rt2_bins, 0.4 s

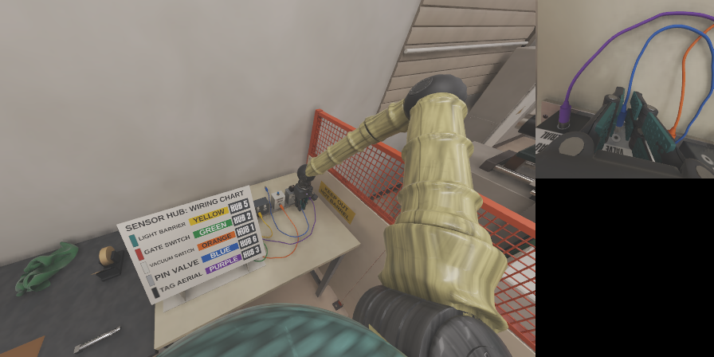R 643 -473 922, 2 0 -100, 1 100 0, 13. Base. Camera 127 -37 1676, 69 -32 -65, -42 -91 0

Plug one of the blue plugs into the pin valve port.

0 128 127 128 128 128 128 238 128 128 128
